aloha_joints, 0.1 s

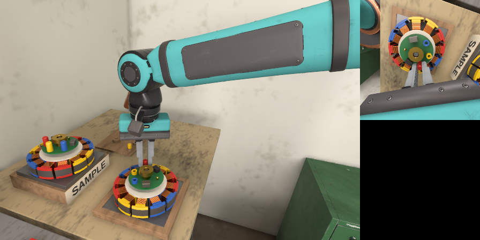R joints -5 -13 119 0 74 51, 512 43 93, 0 0 -100, 71 70 0, 12. Base. Camera 215 364 408, 49 -77 -42, -83 -56 6
[-0.095, -0.220, 2.079, 0.001, 1.284, 0.886, 0.11, 0.000, 0.000, 0.000]

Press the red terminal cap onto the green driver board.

[-0.095, -0.215, 2.086, 0.001, 1.274, 0.886, 0.00, 0.000, 0.000, 0.000]
